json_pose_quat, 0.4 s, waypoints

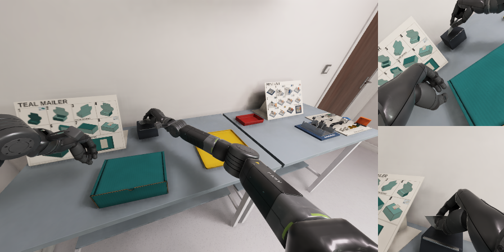R 769 -16 149, 52 67 -52, 71 0 71, 0, tips 15 39 124, 17 50 125, 6 45 65, -10 42 57, -21 41 52. L 530 184 153, 1 -11 -99, -98 18 -3, 8, tips 15 -35 124, 21 -58 125, 4 -59 125, -13 -59 122, -27 -61 109. Base. Head -20 29. Camera 117 -30 505, 79 -30 -54, -34 -94 3
{"right": {"position": [0.769, -0.016, 0.149], "rotation": [0.017, 0.510, 0.708, 0.489], "gripper": 0.000, "thumb": [0.015, 0.039, 0.124], "index": [0.017, 0.050, 0.125], "middle": [0.006, 0.045, 0.065], "ring": [-0.010, 0.042, 0.057], "little": [-0.021, 0.041, 0.052]}, "left": {"position": [0.530, 0.184, 0.153], "rotation": [0.029, 0.639, -0.767, 0.046], "gripper": 0.008, "thumb": [0.015, -0.035, 0.124], "index": [0.021, -0.058, 0.125], "middle": [0.004, -0.059, 0.125], "ring": [-0.013, -0.059, 0.122], "little": [-0.027, -0.061, 0.109]}, "base": [0.000, 0.000, 0.000], "head": [-0.348, 0.502]}

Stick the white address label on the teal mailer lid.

{"right": {"position": [0.733, -0.011, 0.186], "rotation": [0.018, 0.512, 0.708, 0.486], "thumb": [0.017, 0.046, 0.122], "index": [0.018, 0.044, 0.123], "middle": [0.006, 0.045, 0.063], "ring": [-0.011, 0.043, 0.057], "little": [-0.022, 0.041, 0.052]}, "left": {"gripper": 0.009, "index": [0.021, -0.059, 0.125]}}
